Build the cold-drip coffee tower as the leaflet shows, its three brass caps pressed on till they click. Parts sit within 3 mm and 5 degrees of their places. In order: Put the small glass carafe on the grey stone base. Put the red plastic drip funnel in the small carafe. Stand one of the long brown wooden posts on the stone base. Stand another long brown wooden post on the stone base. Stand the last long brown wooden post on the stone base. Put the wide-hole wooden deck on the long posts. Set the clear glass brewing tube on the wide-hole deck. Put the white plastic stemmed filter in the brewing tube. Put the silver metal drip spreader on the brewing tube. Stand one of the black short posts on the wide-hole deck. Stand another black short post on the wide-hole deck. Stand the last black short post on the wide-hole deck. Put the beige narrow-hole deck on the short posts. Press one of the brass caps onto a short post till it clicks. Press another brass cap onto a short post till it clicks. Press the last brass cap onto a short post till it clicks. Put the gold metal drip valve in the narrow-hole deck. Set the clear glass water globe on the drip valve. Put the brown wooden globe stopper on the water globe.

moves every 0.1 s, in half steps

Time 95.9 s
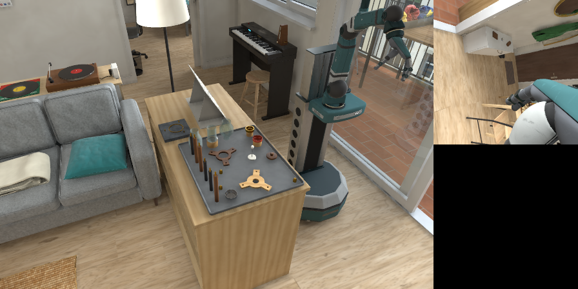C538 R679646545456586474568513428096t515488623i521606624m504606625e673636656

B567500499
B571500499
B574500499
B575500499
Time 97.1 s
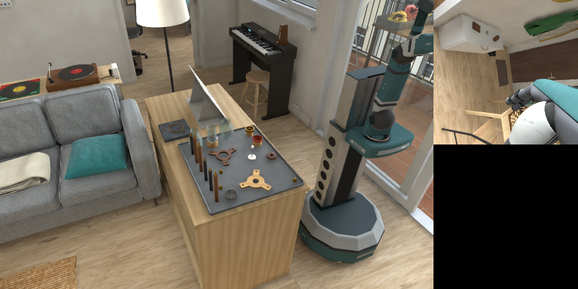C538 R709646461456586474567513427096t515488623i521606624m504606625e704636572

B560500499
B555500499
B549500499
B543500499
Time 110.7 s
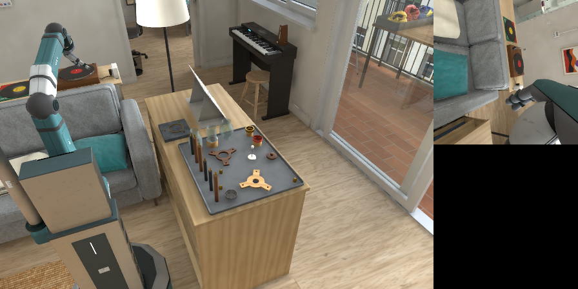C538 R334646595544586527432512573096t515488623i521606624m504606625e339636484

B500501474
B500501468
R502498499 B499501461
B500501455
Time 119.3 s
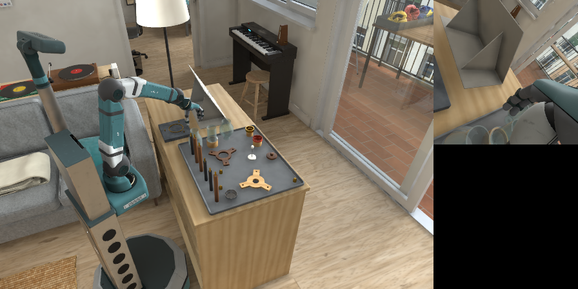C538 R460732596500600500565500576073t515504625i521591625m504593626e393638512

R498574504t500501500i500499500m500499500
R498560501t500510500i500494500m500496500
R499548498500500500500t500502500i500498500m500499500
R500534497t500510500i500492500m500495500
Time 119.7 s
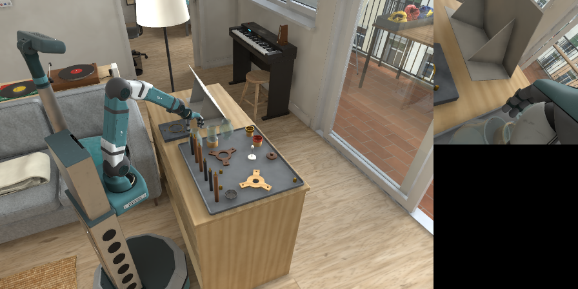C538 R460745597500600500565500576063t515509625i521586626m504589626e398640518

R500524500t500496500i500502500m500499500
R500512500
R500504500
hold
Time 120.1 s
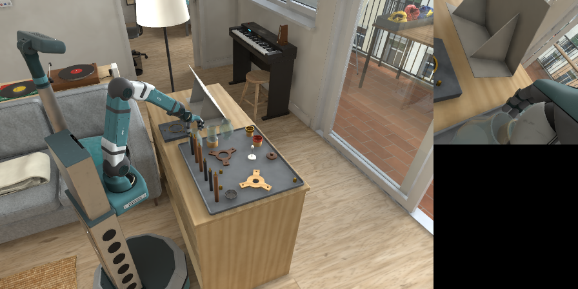C538 R460748596500600500565500576066t515506625i521588626m504588626e399641519

hold
Rt500502500i500496500m500495500
hold
Ri500496500m500495500
Rt500502500i500496500m500495500
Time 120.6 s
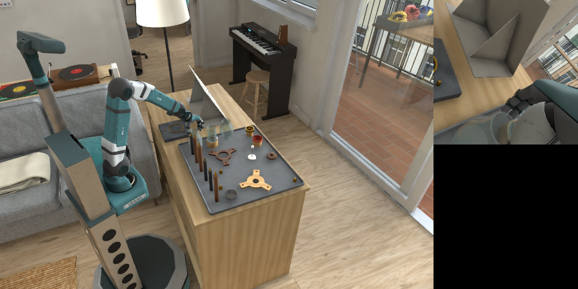C538 R460748597500600500565500576061t515508625i521584626m504583626e399641519

Ri500496500m500495500
Ri500495500m500495500
Rt500502500i500495500m500494500
Rt500503500i500495500m500494500
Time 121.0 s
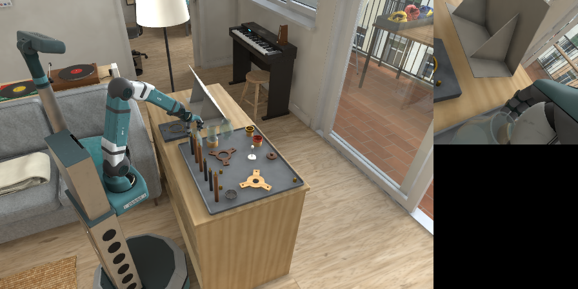C538 R460748597500600500565500576054t515509625i521579626m504577626e399641519

Ri500495500m500494500
Rt500503500i500494500m500494500
Rt500504500i500494500m500497500
Ri500494500m500500499
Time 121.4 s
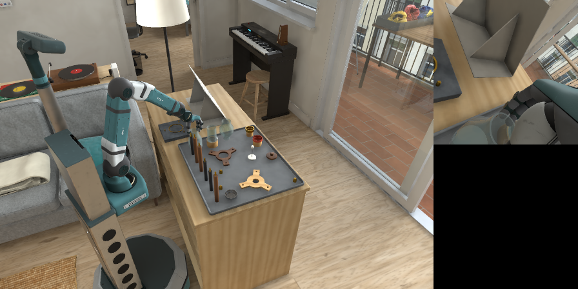C538 R460748597500600500565500576044t515512625i521572626m504571626e399641519

Rt500500499i500497500
Rt500508499i500495499m500496499
Rt501516498i500490498m500493499
Rt501523496i500486496m500491498
hold
Rt502523496i499484496m500491498
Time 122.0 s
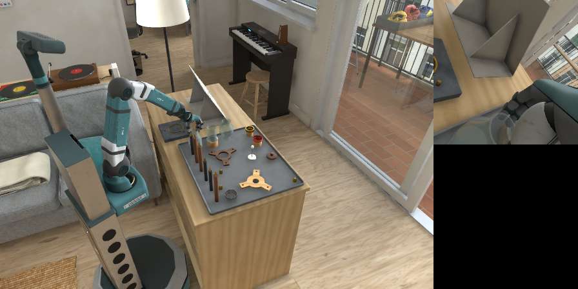C538 R460748597500600500565500576040t515515624i521570625m504569625e399641519

hold
hold
hold
R500488500
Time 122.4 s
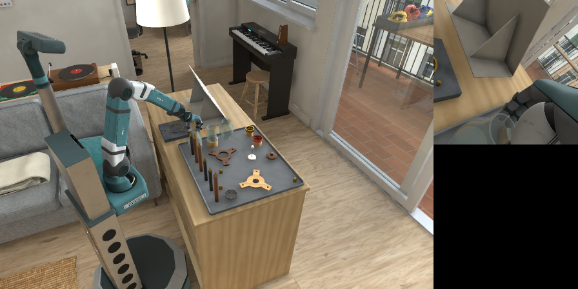C538 R460748597500600500565500576040t515514625i521570626m504568625e399641519

R500476500
R500458500
R498448501
R489442512500496500500
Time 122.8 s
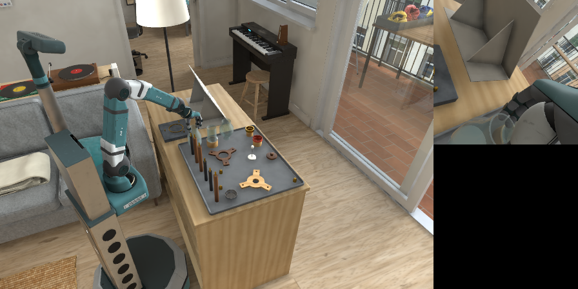C538 R460741597500600500565500576040t516514625i521570626m504568626e396639516

R478446525500492500500
R466462538500488500500
R456482548498486501500
R453492555498486501500
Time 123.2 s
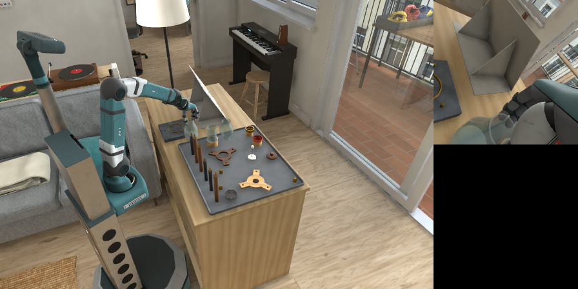C538 R454733604500600500559500581040t516514625i521570626m504568626e393639515

R452496558500486500500
R451498556502486499500
R450498557500486500500
R451498559500486500500
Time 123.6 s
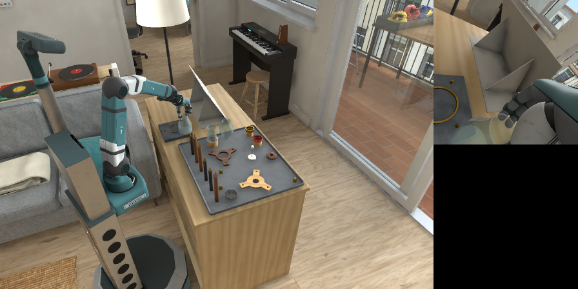C538 R444733615500600500550500587040t516514625i521570626m504568626e394640520

R450496562500486500500
R451498559500486500500
R450498554500486500500
R452504550503488500500
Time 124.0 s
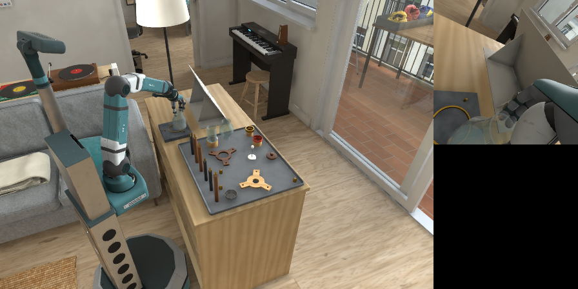C538 R435733627500600499541501591040t516514625i521570626m504568626e394642526

R454508549503490500500
R463522541500492500500
R473532528500494500500
R486530515
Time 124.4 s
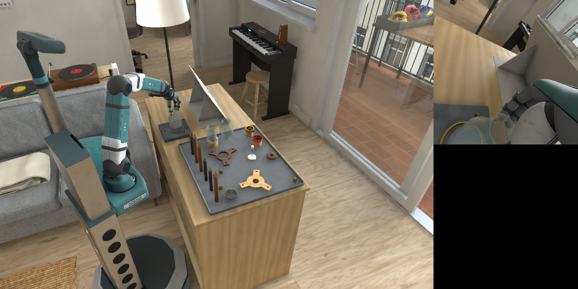C538 R428737635500600499535501594040t516514625i521570626m504568626e394644533

R493524505
R497512502
R498504501t500523496m501491497
hold
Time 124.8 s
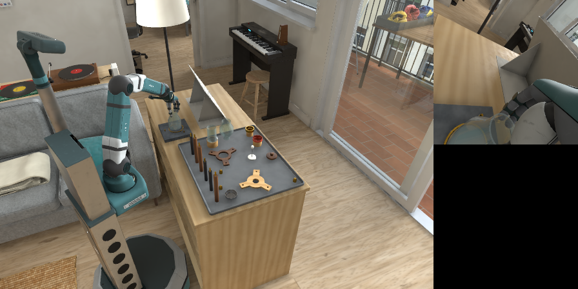C538 R427740636500600500534500594040t516514625i521570626m504568626e394645535

R499498498500500500500
hold
hold
R502504503
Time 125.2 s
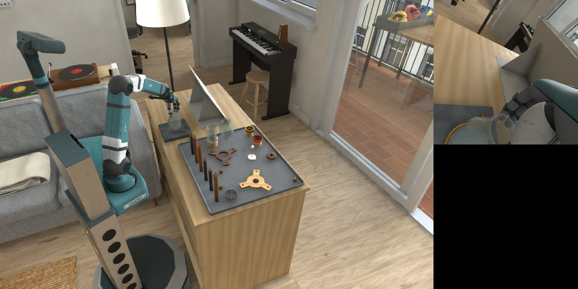C538 R427740636500600500534500594040t515514625i521569626m504568626e394645535

R503508505
R505510507
R503508505
R504508502
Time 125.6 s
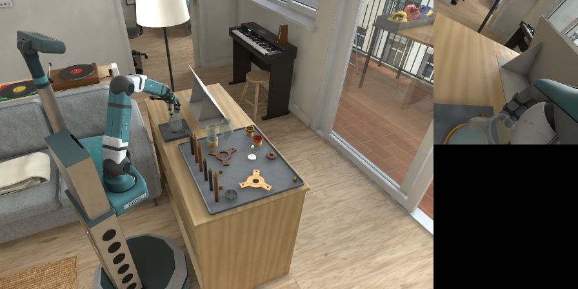C538 R428742637500600500534500594040t515514625i521569626m504568626e395646536

R500510500
R500510500
R500508500
R500504500
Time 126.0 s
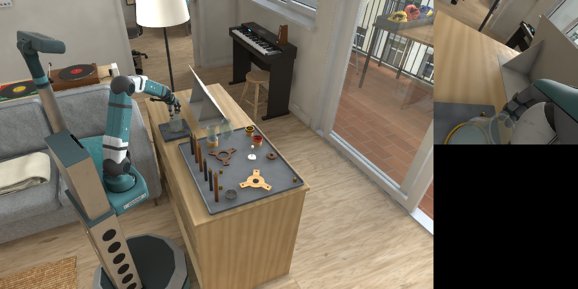C538 R428744637500600500534500594040t515514625i521569626m505568625e395647537

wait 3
Rt501512498i500493498m500495498
Rt499500500i500499500m500499500
Rt500498500i500502500m500502500
Rt500496500i500504500m500505500
R500502500t500492500i500514500m500512500
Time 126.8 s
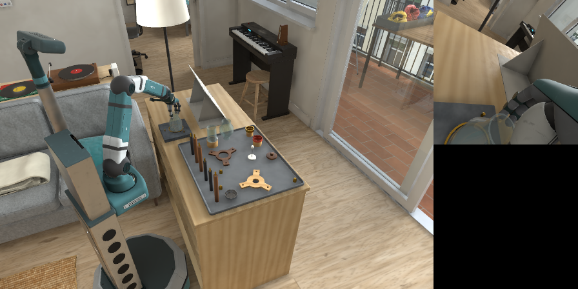C538 R428744637500600500534500594046t515510625i521572626m504571625e395647537

Rt500485499i500520499m500521499
R500500500t500492500i500515500m500517500
Rt500499500m500510500
Ri500501500m500502500
hold
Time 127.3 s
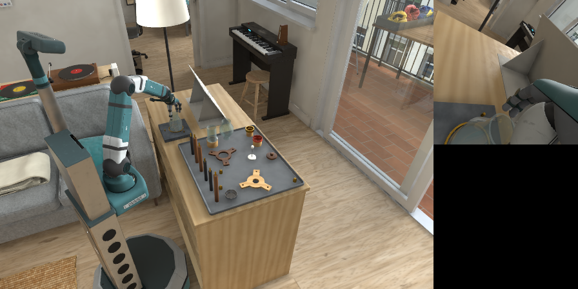C538 R428744637500600500534500594071t515503625i521589626m504589625e395647537

hold
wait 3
R500488500
R500476500
R500460500
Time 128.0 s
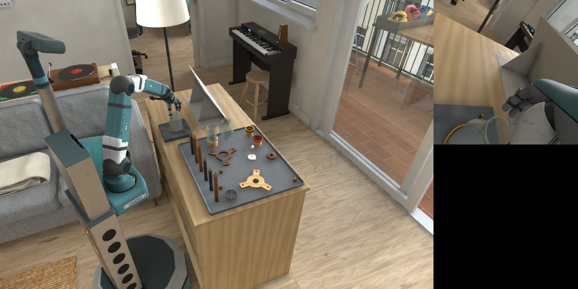C538 R428741637500600500534500594071t515504625i521589625m504589625e395646536

R502450496
R511438492500502500500
R525434483500506500500
R548444467500510500500
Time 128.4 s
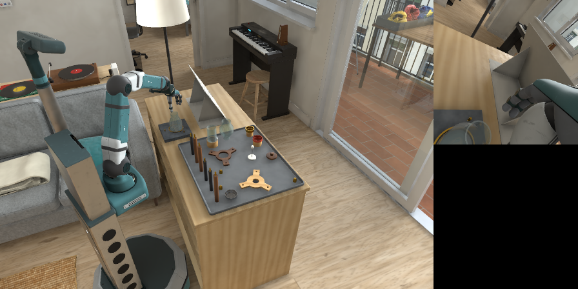C538 R431729635500600500537500593071t515504625i521589625m504589625e394644531

R566464451500516500500
R580480444500518500500
R585490443500520500500i500501500m500501500
R588496441498520501500
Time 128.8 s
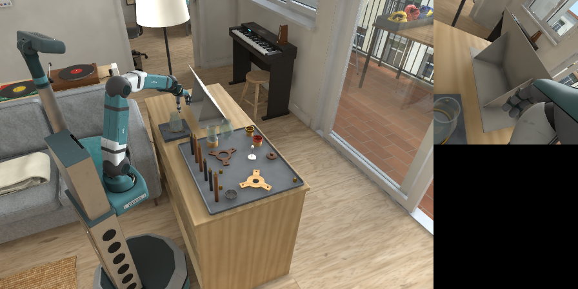C538 R446725624500600501549500587071t515504625i521590625m504590625e395642525

R591498439498520501500t500499500
R594498439499522498500i500501500m500501500
R594498442500520500500i500501500m500502500
R595498444499520498500
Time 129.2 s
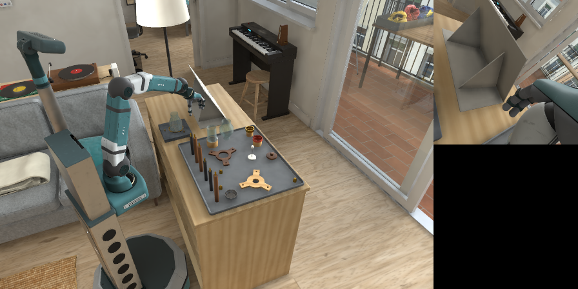C538 R464724612500600500562500579073t515503625i521591625m504591625e398641522

R596498445499520498500t500499500i500502500
R598500449500520500500
R598502456500520500500t500498500m500501500
R602508465500518500500
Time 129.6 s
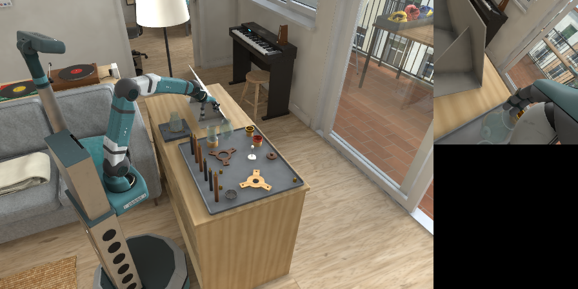C538 R484725603499600500572501569075t515502625i521592626m504592625e404643522

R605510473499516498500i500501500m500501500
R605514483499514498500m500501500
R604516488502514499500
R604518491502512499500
